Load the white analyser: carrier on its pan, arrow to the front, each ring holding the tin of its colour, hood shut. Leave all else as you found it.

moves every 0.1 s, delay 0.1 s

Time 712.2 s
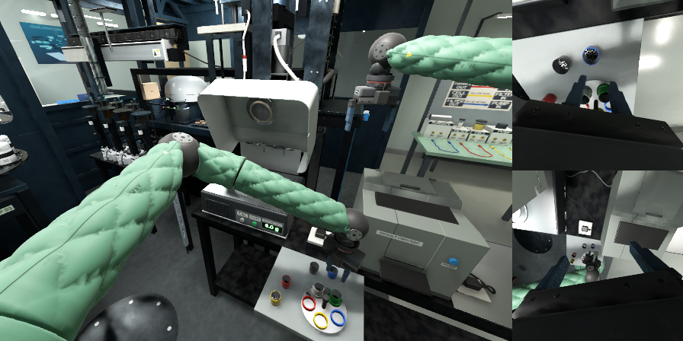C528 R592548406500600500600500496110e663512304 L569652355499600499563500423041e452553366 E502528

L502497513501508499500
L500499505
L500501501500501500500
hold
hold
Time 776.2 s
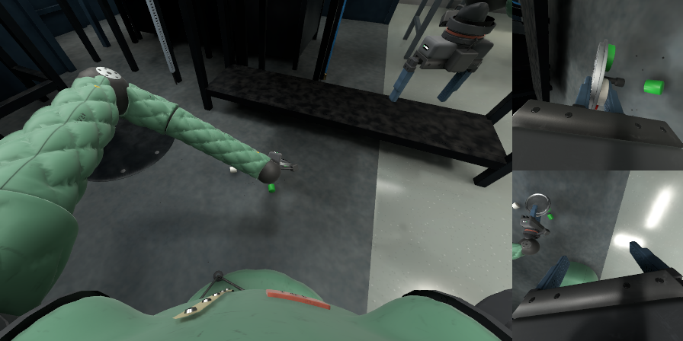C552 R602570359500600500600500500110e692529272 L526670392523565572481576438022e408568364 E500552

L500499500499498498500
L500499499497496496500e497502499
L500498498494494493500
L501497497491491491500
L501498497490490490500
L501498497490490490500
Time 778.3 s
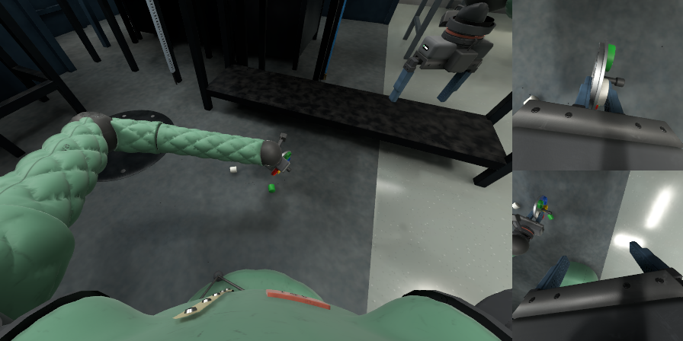C552 R602570359500600500600500500110e692529272 L529666387529582549577510437022e391596351 E500552

L502498498495487489500e496517491
L502499498494486489500
L502499498494486489500
L502500498494487489500
R498501500 L502499498495487488500
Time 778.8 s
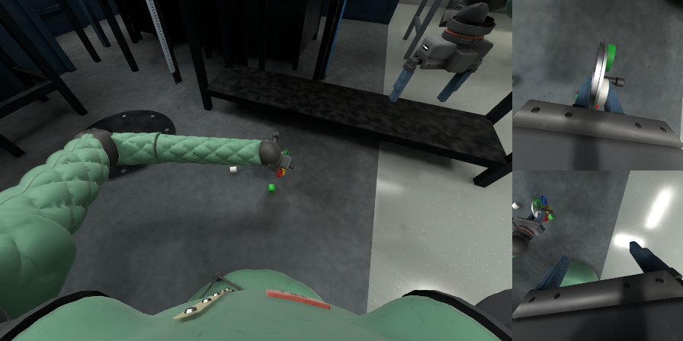C552 R602570359500600500600500500110e692529272 L530666387532582548590489458022e389604347 E500552

R495507503499500501500 L502499498495487488500e496518489
R490514508 L502499498495487488500
R482525515498500502500 L502499499496488487500
R475534520497500504500e488495531 L502500499497488486500
R472539522496500505500e486496535 L503500499497489486500
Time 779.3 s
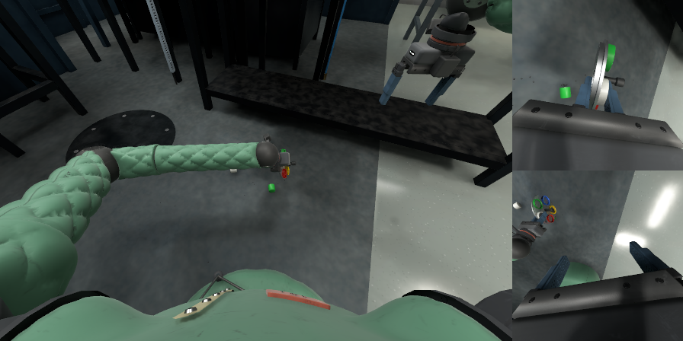C552 R598576363498600498600502500110e690528278 L532665386539578548592464483022e387614340 E500552

R470540523496500505500e484499538 L503499498498489485500
R471541524496500505500e482501539 L502499498498490484500
R471541524497500505500 L503499499498491484500
R470541524497500505500 L503498499499491484500
R471541523496500505500 L503499499499492484500e496524475
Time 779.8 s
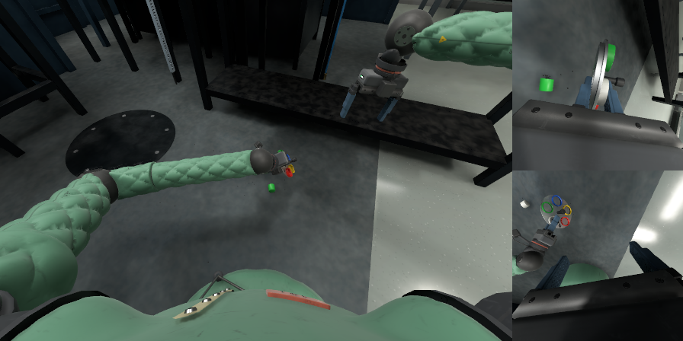C552 R581600377488599489599512499110e679529302 L534664385551567554577437505022e383631326 E500552

R471541524496500505500 L502499499498492483500
R470541524497500504500 L502499499497492482500
R470541524497501504500e474516537 L502500498497493482500e499525473
R470540522497501505500e473516535 L502499499497494483500
R470542518496500505500e475522532 L502499499497495483500
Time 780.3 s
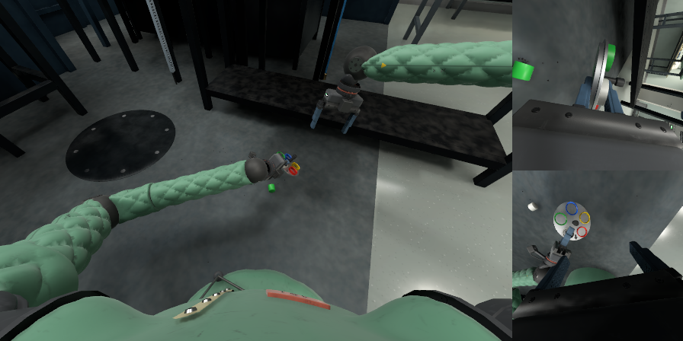C552 R566620389481596482598519498110e668535319 L535664385561554558555418518022e382641315 E500552

R469543513496500505460e476526529 L502499499497495484500
R468544505497500505460e476525526 L501498498498496488500
R469542499497500505460e480525520 L500500498499497492500e501511490
R477531496498500504460 Le503509491
R485518497499500502460 L501499501500500498500
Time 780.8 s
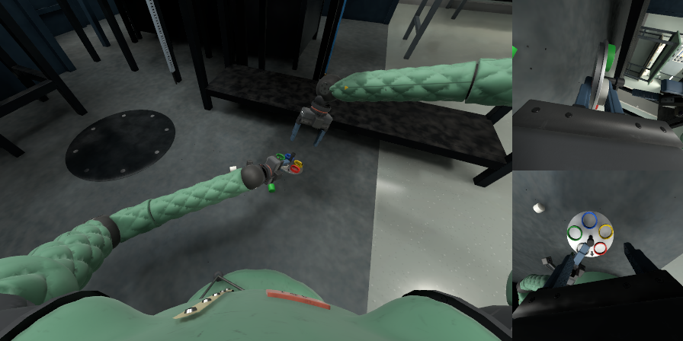C552 R549643394472592474596528496081e655547334 L536664384568541561532409526022e383650303 E500552

R493509498 L501500500500500499500
R497504499
hold
L500500500
hold
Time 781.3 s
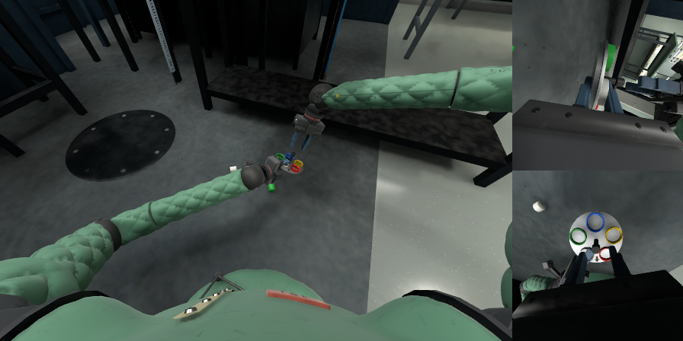C552 R545649393470592473595530496041e653551336 L536664384568540561530409527022e384652301 E500552

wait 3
R501501500
hold
hold
R500500500
hold
hold
R497504497500500501500
R493509495
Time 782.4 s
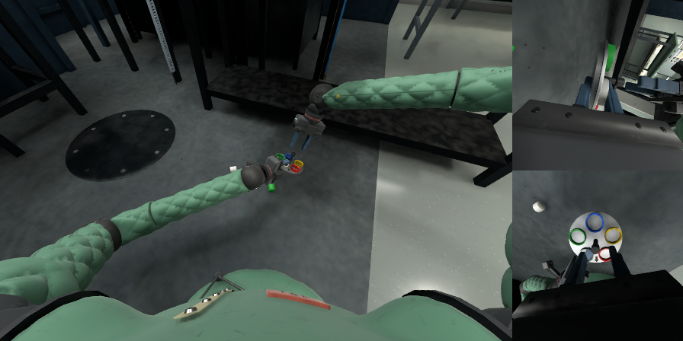C552 R545649393470592473595530496041e653551336 L536664384568540561530409527022e384652302 E500552

R492513494500501500500
R492515494
R494515495
R496512496
R499506498
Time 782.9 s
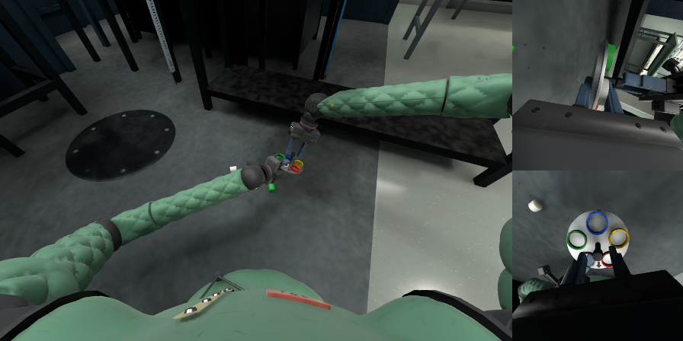C552 R542656390469591473595530495041e651555337 L536664384568540561530409527022e384652301 E500552

hold
hold
R500500500500500500460
hold
hold
hold
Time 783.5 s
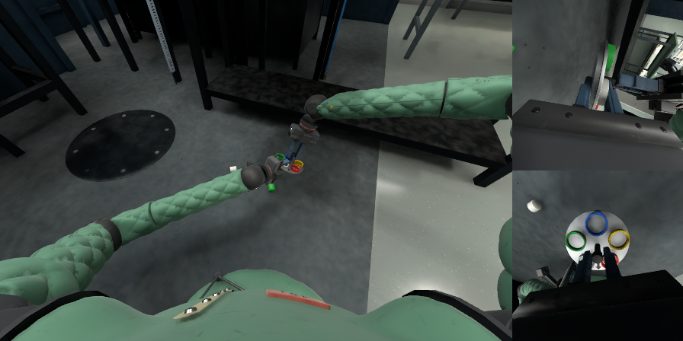C552 R542657390469591473595531495018e651555337 L536664384568540561530409527022e384652302 E500552

hold
hold
L500500500500500500516
hold
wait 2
L497498497
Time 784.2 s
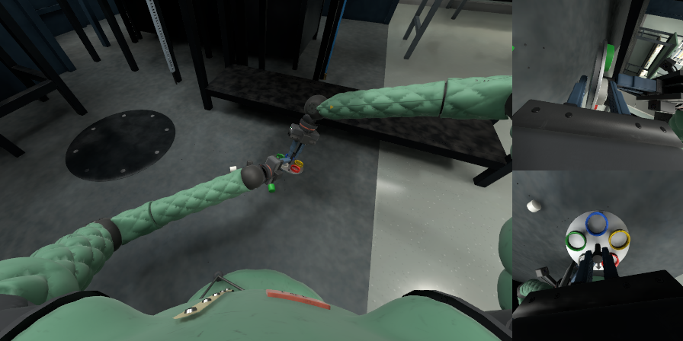C552 R542658390469591473595530495017e651556337 L536664384568541561530409527038e384652302 E500552

L491495492
L485492487
L480490483e479494489
L477488480501502501500e472485493
L475489482502506504500
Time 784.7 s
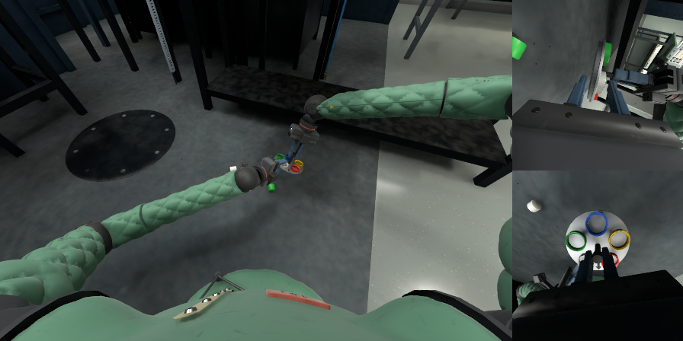C552 R542657390469591473595530495017e651555338 L530660379568541561530409527038e377651298 E500552

L473490485504510507500
L474493488505514509500
R502501499501500499500 L476496492505516510500
R506502498502501498500 L477497494505516510500
R513505496503502496500 L478499497505516510500e473441526
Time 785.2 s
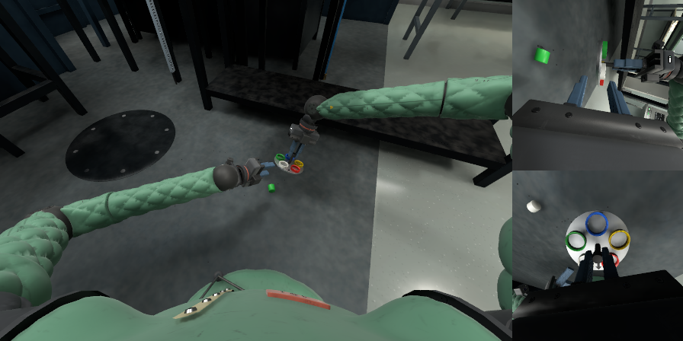C552 R542658390470592474595530495017e651555337 L516655371573546551546412513038e358630303 E500552

R521510494505503493500e508491493 L480502500505516511500e479440528
R526516489507505491500e510490491 L483505503505515511512e486443529
R527521481508506490500 L484507506504515510500e492446528
R524524473508505489500 L485508509504515510500e496454524
R519527467508505489500 L486509511505516511500e502454526
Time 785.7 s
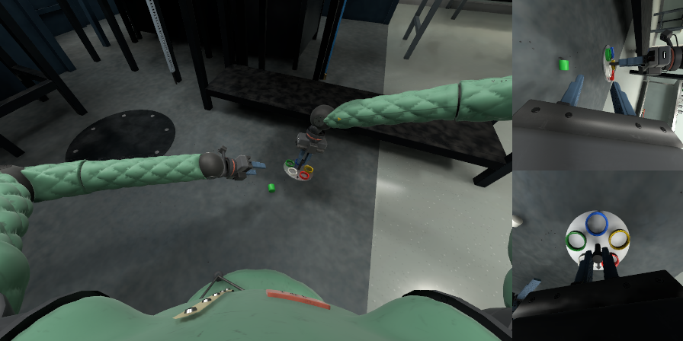C552 R553665385482597486598517490017e656551333 L506657372576556534562423489050e347601316 E500552

R515530467507505490500e508515492 L487512512505516511500e507450530
R514530469506504491500e510527489 L488511513505516510500
R510531476505503493500 L488512513505515510500
R505533486503502496500 L487511514505515511500
R502528494 L486511513505515511500
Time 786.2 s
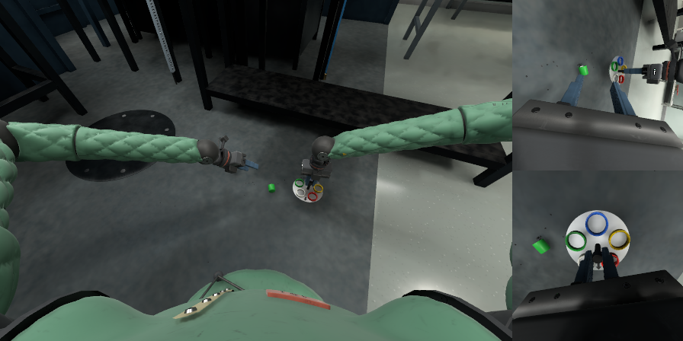C552 R562682369499600500599501483017e660559329 L499662378572567519568438462050e351575331 E500552

R501519497 L487511514505515511500
R500509500 L487512513505515510500
R500504501 L488511513505516510500
L487512513505515511500
L487511514505515511500
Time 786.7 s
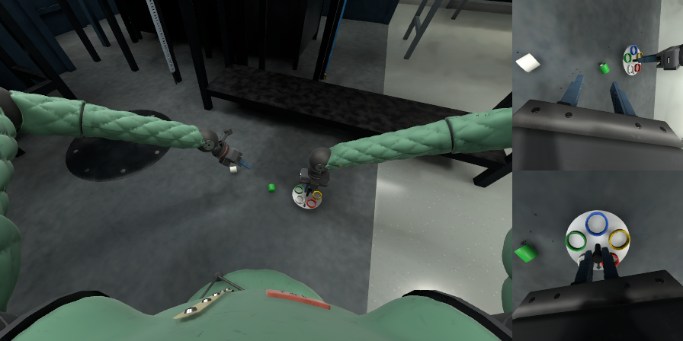C552 R562691367500600500599500483017e659564330 L491669386561579506564455438050e358563339 E500552

L487511513505515510500
L486511514506515510500
L485511515506515510500e513495510
L486511514505515511500
L487511514505514511500
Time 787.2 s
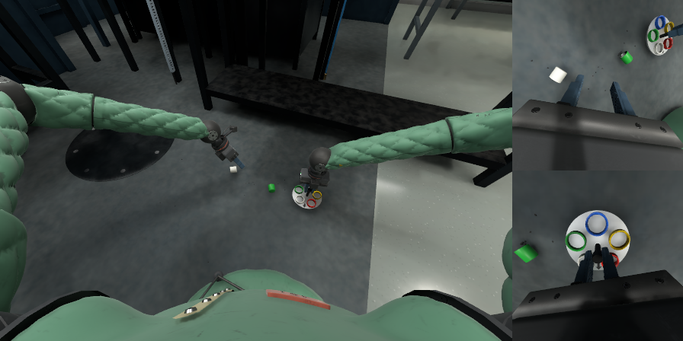C552 R562691367500600500599500483017e659564330 L484675394546589500550474417050e364561344 E500552

L486511515506514510500
L486511515506515510500
L486511514505515510500
L487510515505515510500e517494511
L486509515505514510500
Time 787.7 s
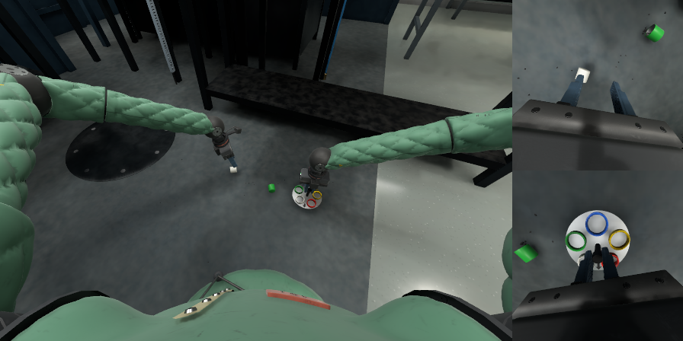C552 R562691367500600500599500483017e659564330 L476681402526597498525492403050e372558350 E500552

L488508513505512509500
L491506508503508506500
L495503505502505504500
L499502502
hold
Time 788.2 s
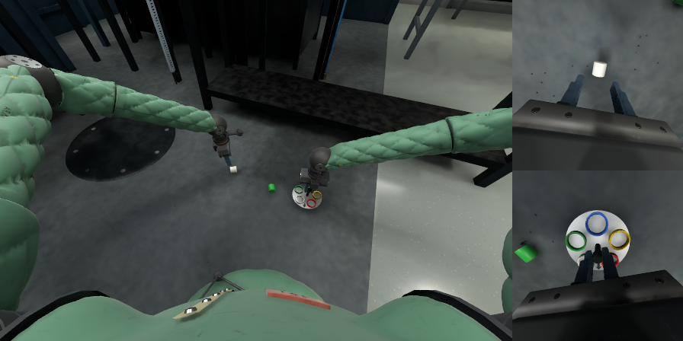C552 R562691367500600500599500483017e659564330 L471684408514599501509500400050e376557352 E500552

hold
hold
R500505500
R500509500
R500509499500501499500
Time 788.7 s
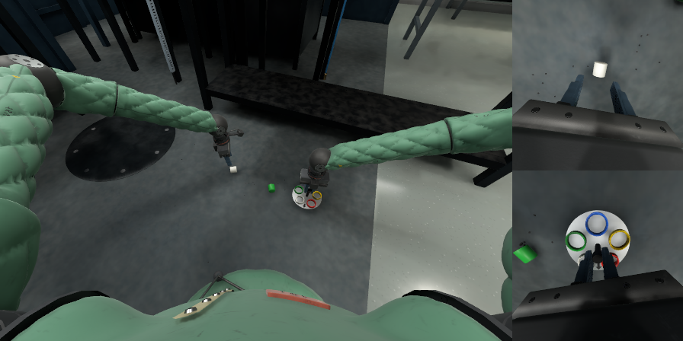C552 R562692367500600500599500483017e658565330 L471684408513599501508500400050e377557353 E500552

R500506500
hold
R500503500501500500527
hold
hold
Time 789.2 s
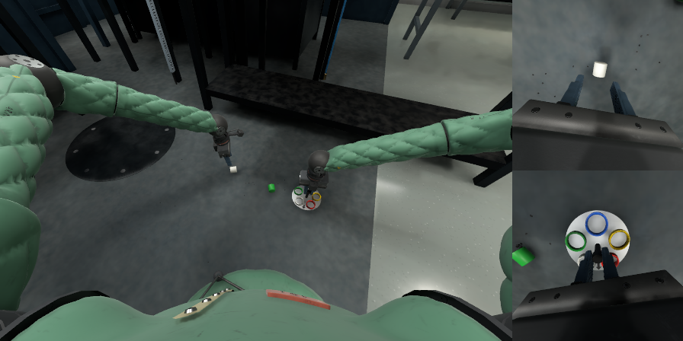C552 R562694367500600501598500482027e658566330 L471684408513599501508500400050e377557353 E500552

hold
hold
hold
R500498500
R500492500
R499484501499499500500e501489501
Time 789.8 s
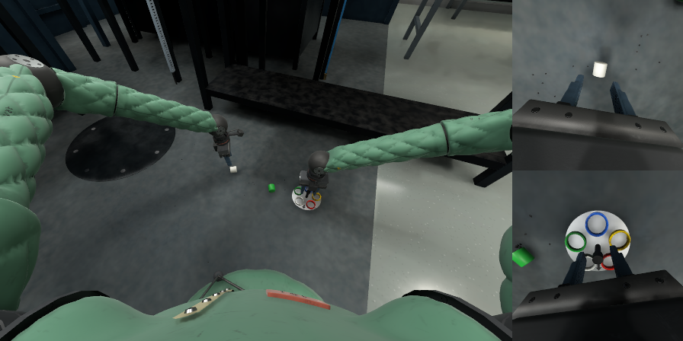C552 R562694367500600501598500482044e658566330 L471684408513599501509500400050e377557353 E500552

R495478503497499500500e497485505
R488476507494498500500 L500501500500500499497
R479484512489496500500 L500502500500500497500
R471495516485495500500 L499504499501499494500
R468499518483495501500 L499506498502499490500
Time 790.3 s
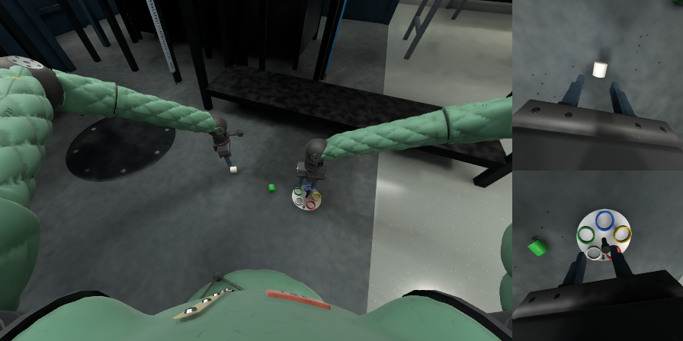C552 R557685370500600491599499486044e654561335 L471685408515599501509500400047e376558352 E500552

R467499518482495501500 L499508498502499486500
R467500518483495501500 L498508499502499483500e474525480
R468500518483495501500 L497509498502498482500e474528478
R468502517483495501500 L498508498502498482500e475532476
R466506516483494501506 L498509498502499482500
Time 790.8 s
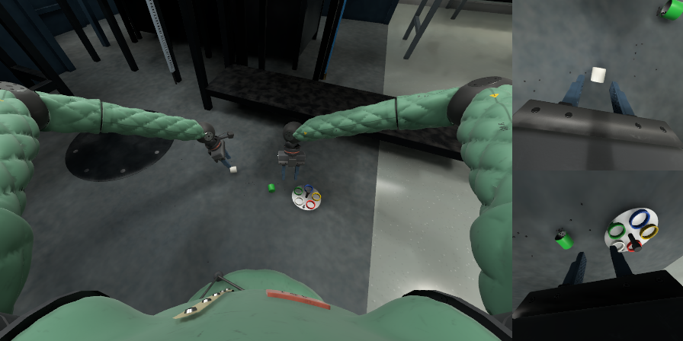C552 R539684380501591459600497496044e632568350 L470689407540591505511500401047e364568343 E500552

R468515510484494501500 L498507499502499483500
R470522505485495501500 L497507499502498484500
R477521501489497500500 L496505499502498487500
R486515500493498500500 L497503499502499492500
R494508500e485508503 L499501500501500496500
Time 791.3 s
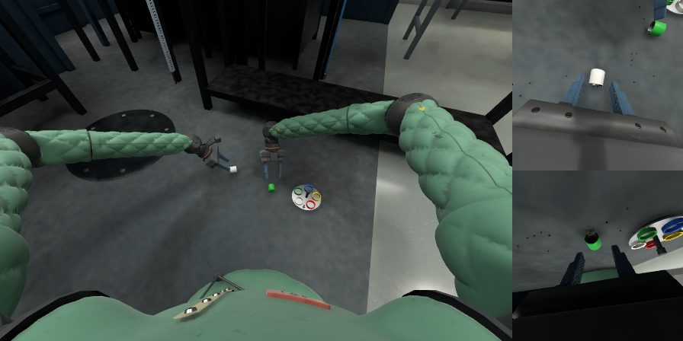C552 R523691385505575434600499506050e606583358 L469692406565575509514500401047e353587328 E500552

R498504499 L501501500
hold
hold
hold
R501505496500500500494
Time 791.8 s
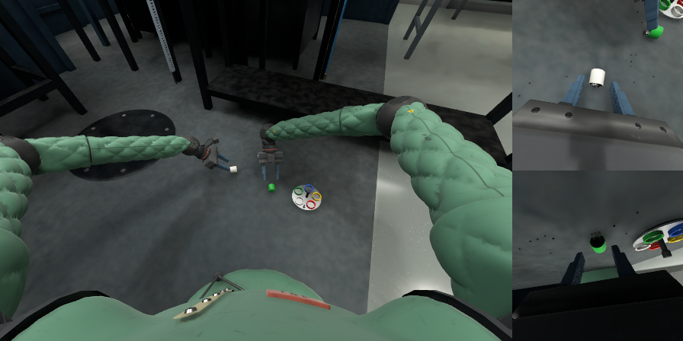C552 R521694385505573432600500507050e603585359 L469692406568573509514500401047e352590327 E500552

R501511492500499500500
R502517487
R502519484
R502516486
R501510491500500501500
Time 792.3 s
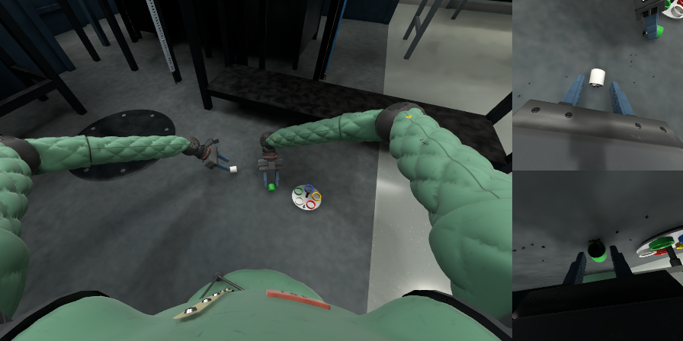C552 R522701379506573432600499508044e604588358 L469692406568573509514500401047e352590327 E500552

R500505496
hold
R500500500
R500500500500500500492
R500501500
hold
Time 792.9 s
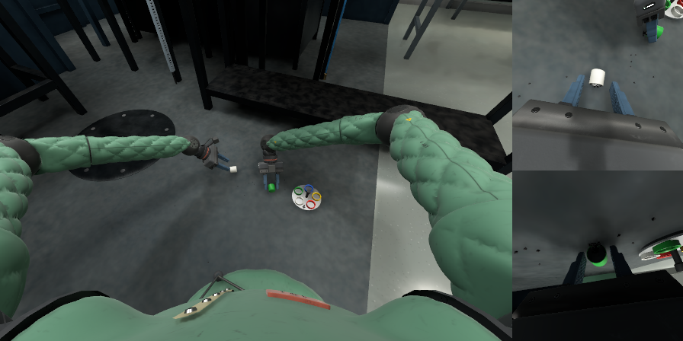C552 R522703377506573432600500508044e604590357 L469692406568573509514500401047e352590327 E500552

hold
R500500500500500500490
hold
hold
hold
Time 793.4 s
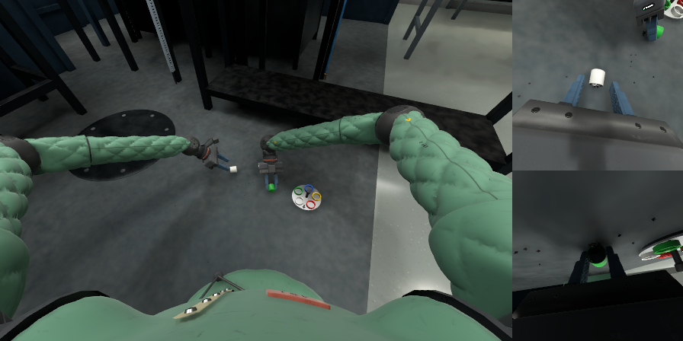C552 R522703377506573432600500508031e604590357 L469692406568573509514500401047e352590327 E500552

hold
R500499500503500500500
R500498500507500501500
R500497500512500501500
R500496500516500501500
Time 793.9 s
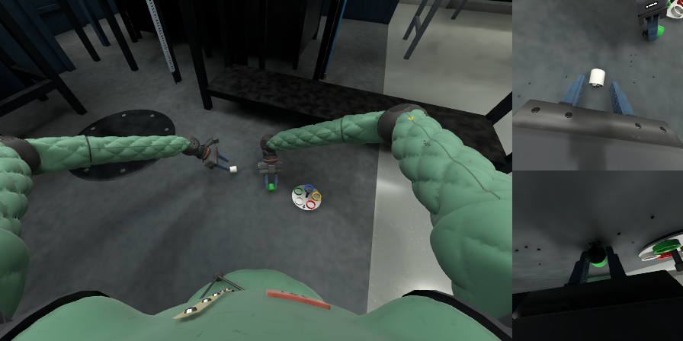C552 R522702377505576436600500508031e606589357 L469692406568573509514500401047e352590327 E500552

R499495500518501501500e516478500
R499496500519502502500
R498496501518502502500
R498497500518503501500
R497496500519503501500
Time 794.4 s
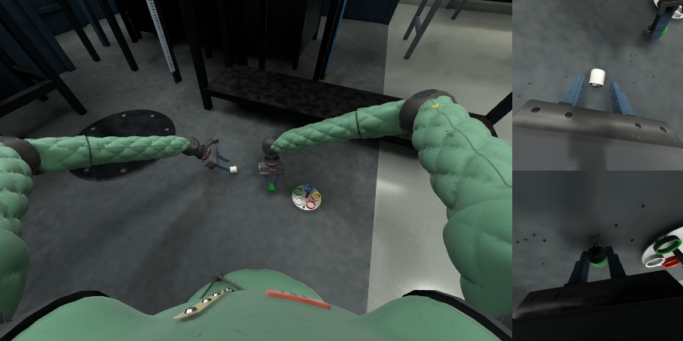C552 R521700378502594467600500506031e616576356 L469693406568573509514500401047e352590327 E500552

R497496500519504501500
R497497499518504500500
R496498499518505499500
R496499500518506499500
R495499500518506499500
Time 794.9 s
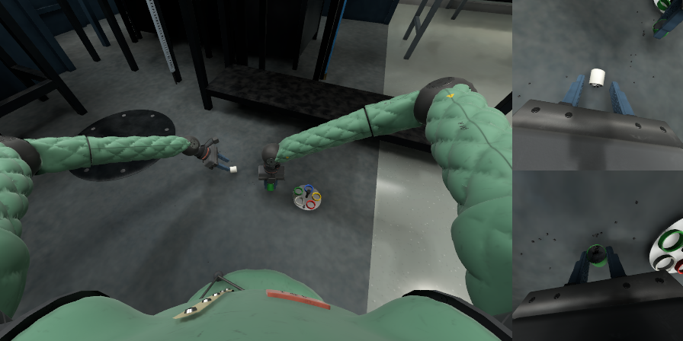C552 R520698377501600498600499498031e619570356 L469693406568573509514500401047e352590327 E500552

R494500500518507499500
R494500499518507498500
R494500499517507498500
R494499500517508498500
R494500500517508497500e482515504
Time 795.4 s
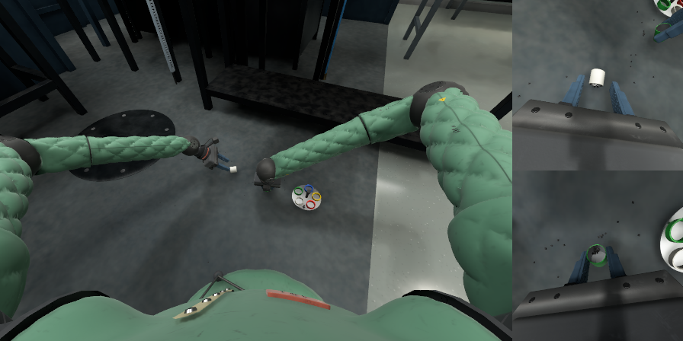C552 R517698377506595530599499485031e616574357 L469693406568573509514500401047e352590327 E500552

R493501499516508496500
R492501499516509495500
R492502499516510495500
R492502500516510495500
R493502499514509495500
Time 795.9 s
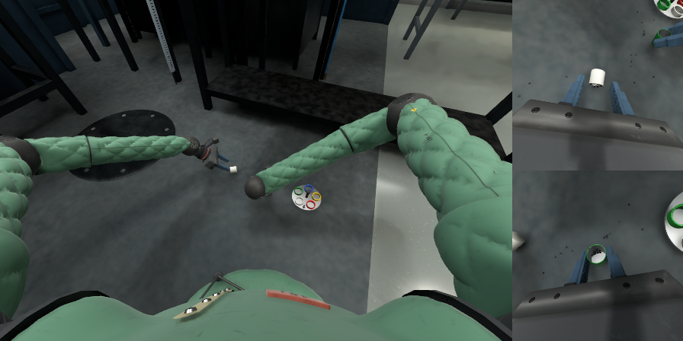C552 R513698377520581556595499468031e605583359 L469693406568573509514500401047e352590327 E500552

R494501498511506496500
R496500498507504497500
R498500499504502499500
R500501501
hold
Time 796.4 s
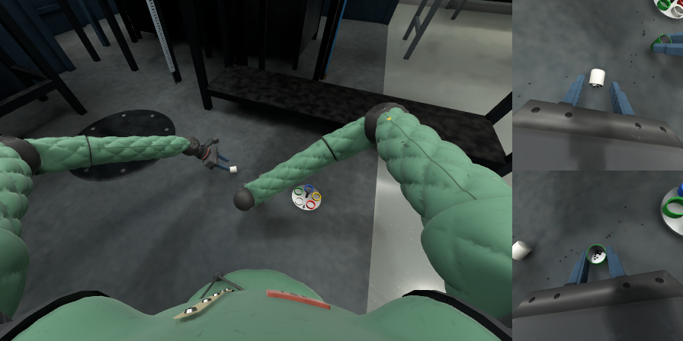C552 R510698376531568566591500458031e595590360 L469693406568573509514500401047e352590327 E500552

hold
hold
hold
R499505500 L503506500500500500497
R499509500500501500500 L506512501e509506506
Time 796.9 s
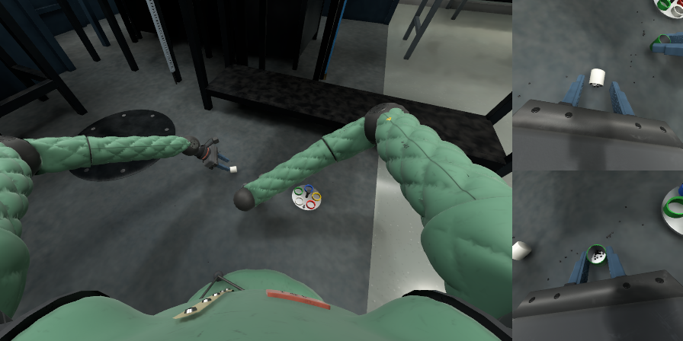C552 R510698377531568566591500458031e595590360 L469693406568573509514500401047e352590327 E500552

R500510499 L509518501500501500500
R500508499 L511521501
L510519501
L508511502501500501500
L504505500
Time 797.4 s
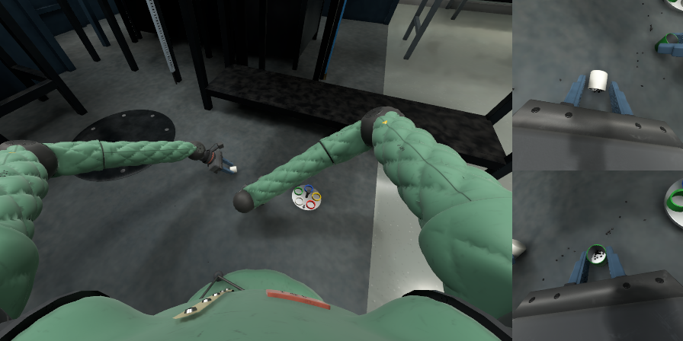C552 R510702377532568566590500457031e593593359 L474702407568573509513500401044e358596329 E500552

hold
L500500500
L500500500500500500492
hold
hold
hold
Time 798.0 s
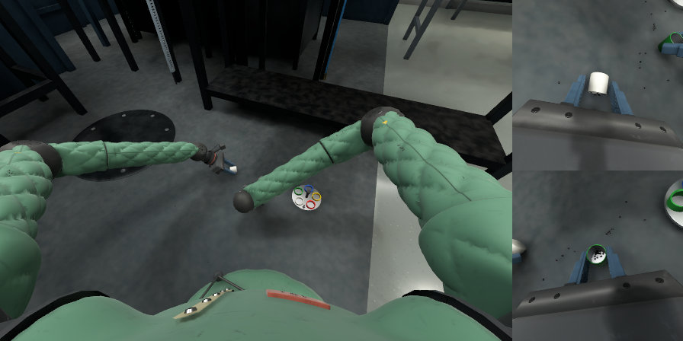C552 R510702377532568566590500457031e593593359 L475703407568573509513500401041e359597330 E500552

R500502500499500500517 L500500500500500500490
hold
hold
hold
R500499500
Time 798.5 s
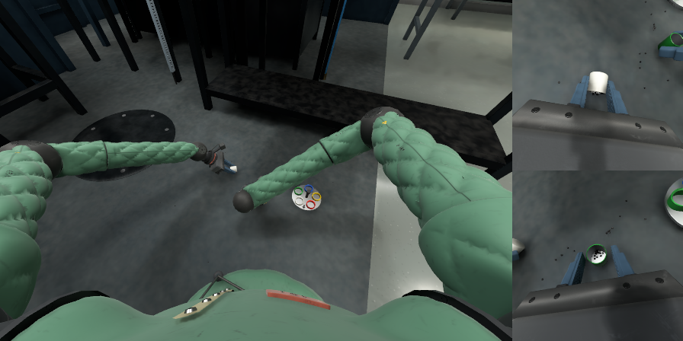C552 R510702377532568566590499457048e593593359 L475703407568573509513500401031e359597330 E500552

R499494499498500501500 L500499500500500503500
R499486497496501502500 L500498500499500507500
R499477495493502504500 L500497500498500512500e514468525
R500473496490503506500 L500496500498500516500
R503480501488504507500 L498495501497499518500
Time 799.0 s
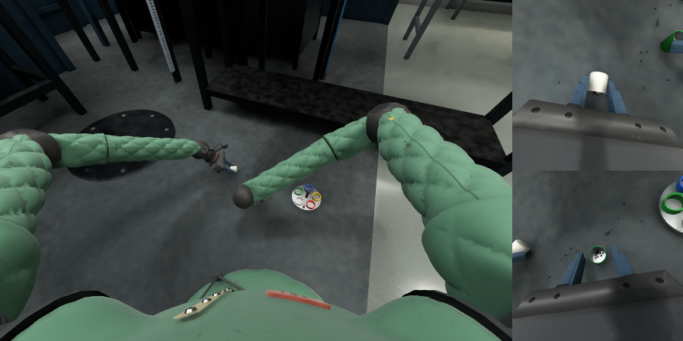C552 R509696375530573561590500456048e597589360 L475702407560579508513500401031e362589336 E500552

R507490505486505508500 L497495501497498519500e530457532
R510497508485505508500 L496496502497498520500e530466527
R510498509486504509500 L496496503496498519500e526484519
R510499510486504509500 L495497503496497519500e526488517
R510500509486504509500 L495496503497496519500e525493515
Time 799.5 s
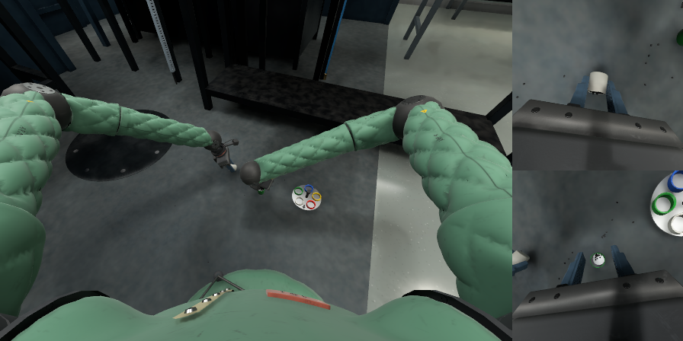C552 R513690378522590538586500448048e612583356 L473700408530595504516499401031e375570350 E500552

R511501509485504509500 L495497503497496519500e523501512
R512503509485503509476 L493498504496495518500
R511505509486502509500 L492498505495494518500
R511506508487502509500 L492498506495493518500
R509505506491501507500 L491500506494493517500e526510509
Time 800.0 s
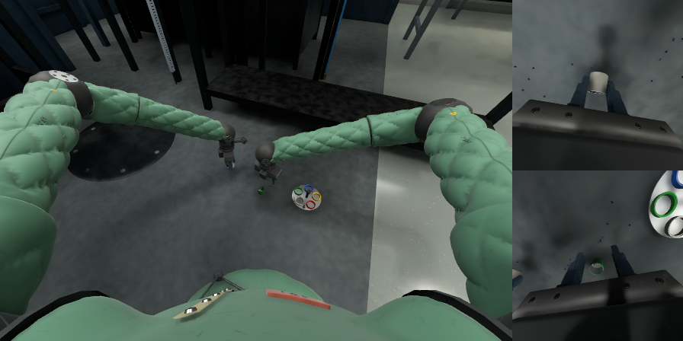C552 R519691383508599510582499443043e624582351 L469698410496600498525499403031e388566357 E500552

R506504503495500504500 L491500506494493516500e524516507
R503503502497500502500 L490501506494492517500e528512508
R501502501 L491499507494493516500e533507510
L489500507494493516500
L489500508494492516500e529519505
